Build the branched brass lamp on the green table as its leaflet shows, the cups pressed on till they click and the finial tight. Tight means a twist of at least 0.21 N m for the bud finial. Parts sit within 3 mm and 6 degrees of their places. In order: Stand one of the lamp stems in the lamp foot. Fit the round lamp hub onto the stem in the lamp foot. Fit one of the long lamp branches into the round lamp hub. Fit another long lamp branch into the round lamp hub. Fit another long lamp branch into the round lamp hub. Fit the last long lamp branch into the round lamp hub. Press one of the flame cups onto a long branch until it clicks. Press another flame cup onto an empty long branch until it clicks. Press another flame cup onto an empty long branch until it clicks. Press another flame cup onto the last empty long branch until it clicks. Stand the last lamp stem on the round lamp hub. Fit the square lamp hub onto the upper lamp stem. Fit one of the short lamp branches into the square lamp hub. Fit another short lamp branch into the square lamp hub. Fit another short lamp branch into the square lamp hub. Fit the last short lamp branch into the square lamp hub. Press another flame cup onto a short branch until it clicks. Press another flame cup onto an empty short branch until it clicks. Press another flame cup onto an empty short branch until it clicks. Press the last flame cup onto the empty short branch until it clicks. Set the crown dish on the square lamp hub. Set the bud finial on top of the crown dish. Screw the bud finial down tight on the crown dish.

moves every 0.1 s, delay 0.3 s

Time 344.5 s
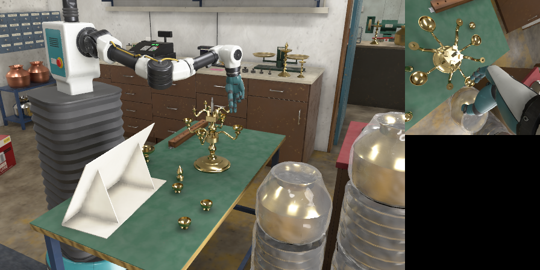C521 R530609602499583445520555581068t515505624i524589625m506588625r490540566l478539560e455564571

R485516473495531500500
R485516474495531499500
R485515472494530498500
R485514472494530498500
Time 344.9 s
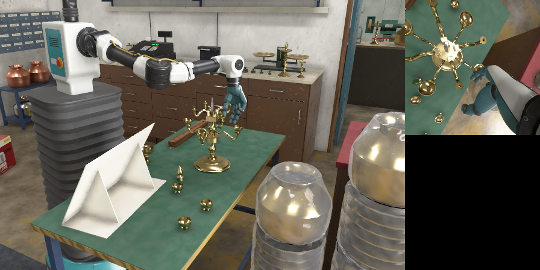C521 R526617593470579447550561562068t515505624i524589625m506588625r490540566l478539560e453564569

R486513471493530497500
R485515471493530496500
R484515471492529495500
R485514470492529494500
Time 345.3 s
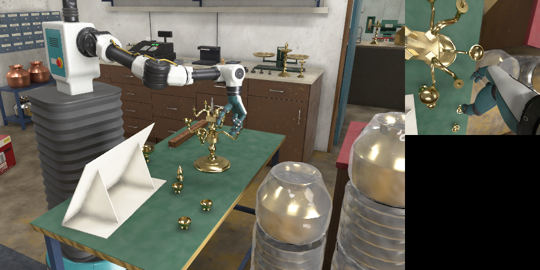C521 R523624584448575459571564528068t515505624i524589625m506588625r490540566l478539560e452563567

R485514470491529494500
R484514469490528493500
R483515469490528492500
R484513466490528490500
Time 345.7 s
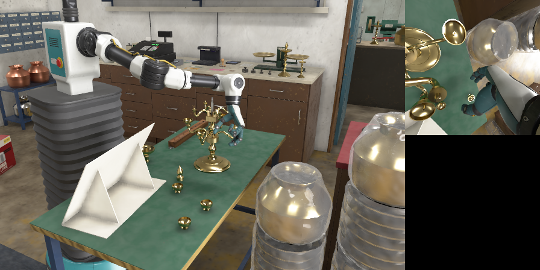C521 R520632573438575478578560482068t515505624i524589625m506588625r490540566l478539560e450564564

R483513466490527490500
R482514467490527489500
R479518469490527488500
R478519472491526487500
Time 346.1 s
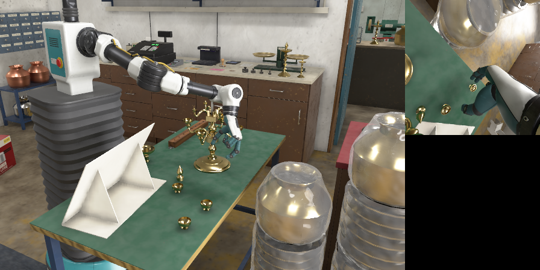C521 R517640563439579491570548447068t515505624i524589625m506588625r490540566l478539560e448564563

R477519474491526486500
R478517475491526485500
R479515476491526484500
R480513477492525483500
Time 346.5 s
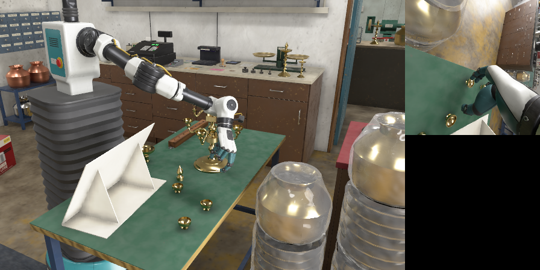C521 R513649551451587502548528417068t515505624i524588625m506588625r490540566l478539560e445565560

R481510478492524482500
R482508480492524481500
R482507481493524481500
R482506483494524481500
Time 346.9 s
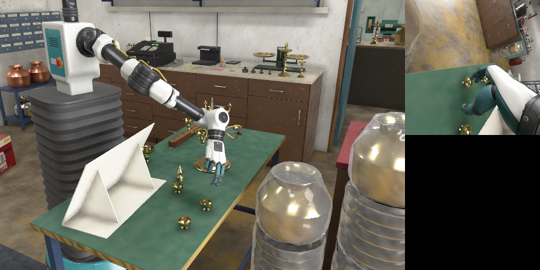C521 R507658541473596504517509402068t515505624i524588625m506588625r490540566l478539560e441567556

R482505485495524481500
R482504486495523481500
R484504487496520483500
R488504490497514488500
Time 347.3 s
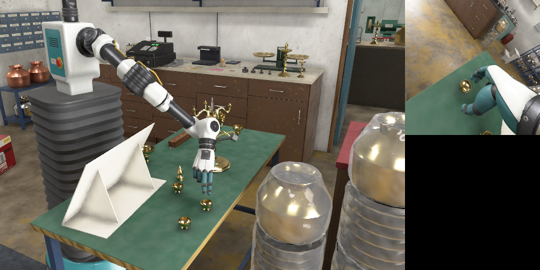C521 R503664533501600498483498402068t515505624i524589625m506588625r490540566l478539560e438567553

R493503494499507494500
R496500498500502497500
hold
hold
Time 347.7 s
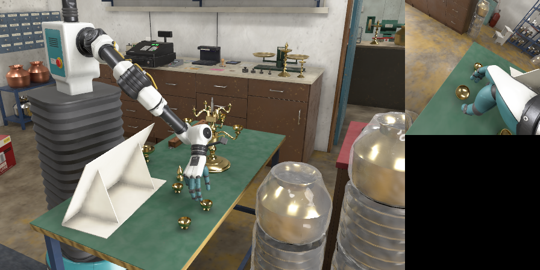C521 R498668528522597488454500411068t515505624i524589625m506588625r490540566l478539560e433570552

R502505497500500500500
R505513496
R503518498
R501514499499500500500
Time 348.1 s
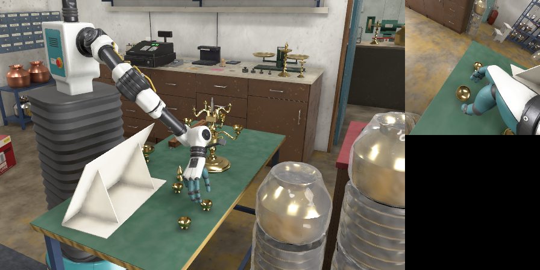C521 R499668528524596488453501412068t515505624i524588625m506588625r490540566l478539560e433571552

R498508500
hold
hold
hold
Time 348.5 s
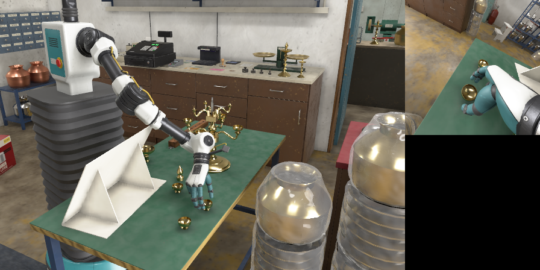C521 R502675526523597488453500412068t515505624i524588625m506588625r490540566l478539560e430586559

Rt500506500i500495500m500495500
hold
Rt500506500i500495500m500495500
Rt500505500i500495500m500495500
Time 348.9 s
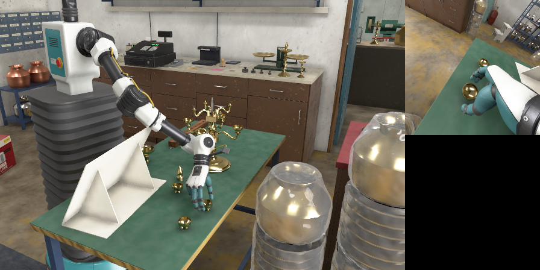C521 R501676527523597487453500412068t515505624i524588625m506588625r490540566l478539560e430588560

Rt499505500i500495500m500495500
Ri500495500m500495500
Rt500504500i500495500m500495500
Rt500503500i500495500m500495500
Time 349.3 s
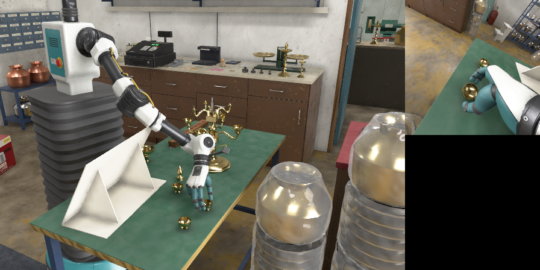C521 R502676527523597487453500412054t516513624i523582625m506581625r490540566l478539560e430588560

Rt500504500i500495500m500495500
Rt500504500i500495500m500495500
Rt500499500i500495500m500495500
Rt500503500i500498500m500498500l501500499
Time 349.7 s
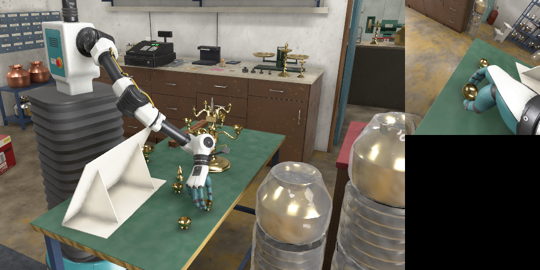C521 R501676527523597487453500412043t515517624i523575625m506575625r490540566l478539560e430588560

Rt501512498i500496499m500496498r500500497l501501498
Rt502521496i499494498m500494497l501500497
Rt502521496i499492498m500492497
Rt501521496i499490498m500490497r500500497l500500497
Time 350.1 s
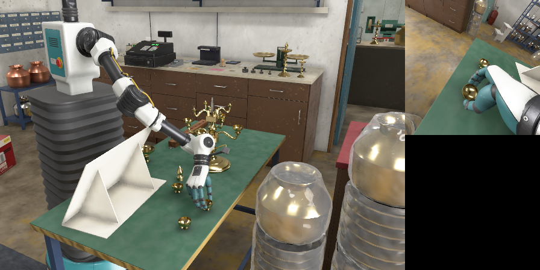C521 R501676526523597487453500412041t515516624i524572626m506572626r490540566l479539560e430588560

Rt501520496i499489498m500489497
Rr499500497l501501498
Rr499500497l501501498
hold
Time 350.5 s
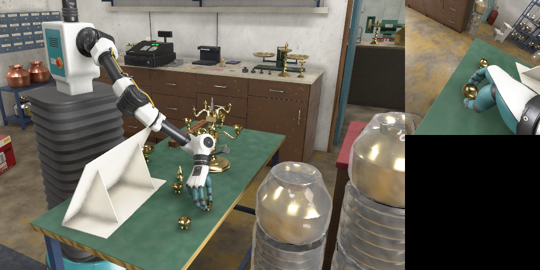C521 R502676527523597487453500412038t515520624i524573625m506573625r491540563l479539557e430588560

R497495500r500501497l500500498
R497487499
R497480499r500501498l500501498
R497483499
hold
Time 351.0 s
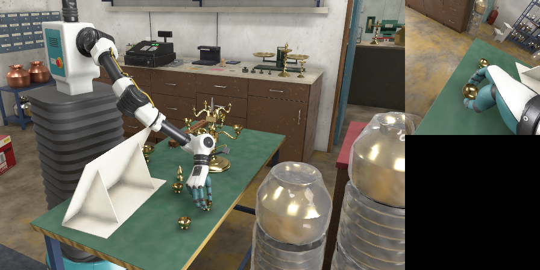C521 R502676527523597487453500412038t515519624i524572625m506573625r490540559l479540553e430588560

Rr500501499l500501499
hold
hold
Rr499501499
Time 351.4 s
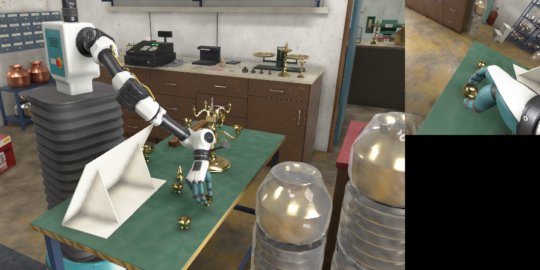C521 R502671526523596487453500412038t515519624i524572625m506573625r490541557l479541552e431581556

R500493498500498502500
R506486496499494505500
R514478497498489508500
R520472500499485512500
R522470508501482515500
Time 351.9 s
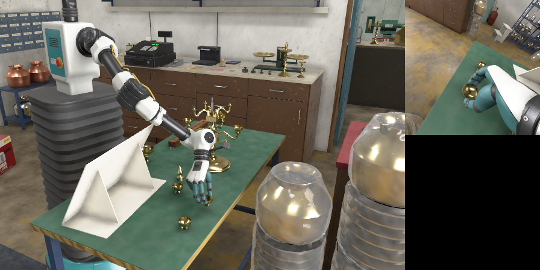C521 R502671526522597488454499411038t515519624i524572625m506573625r490542556l478542551e431581556

R520471518504479516500
R516474526507478516500
R513476528508478515500
R510477529509477515500
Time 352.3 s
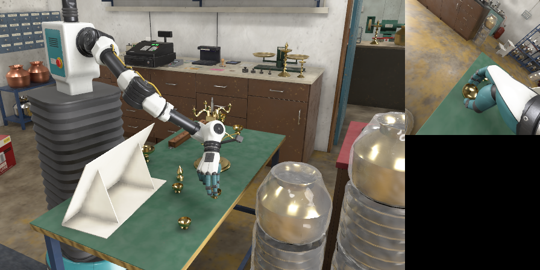C521 R511661527507599491474493404038t515519624i524572625m506573625r489542556l478542551e437579560

R507476529510476515500
R506476529510476514500
R505476529511475512500
R503477530511475511500
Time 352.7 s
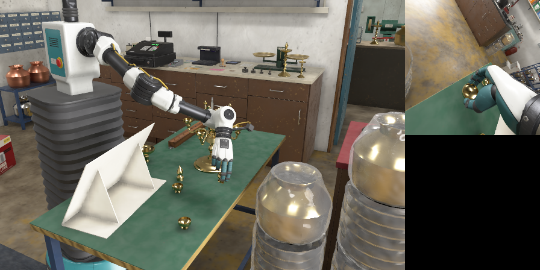C521 R519653539484599501508502400038t515519624i524572625m506573625r489542556l478542551e443577564

R502476530511475510500
R501477531512475510500
R501477530512475508500
R500478530513474506500
